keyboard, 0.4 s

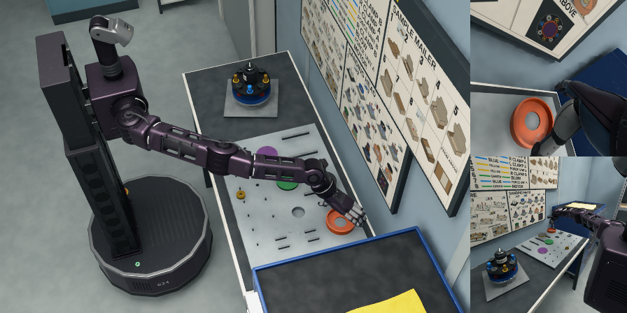R 227 1502 956, 0 100 0, 90 0 -44, 81, tips 13 -30 91, 17 109 91, 3 109 92, -11 108 90, -25 104 72. Base. Camera 1577, -5 78 62, 100 7 0

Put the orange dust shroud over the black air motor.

> d1 f23 w1 thumb 0 4 4 index 0 -8 6 middle 0 -8 6 ring 0 -7 6 little 1 -5 5
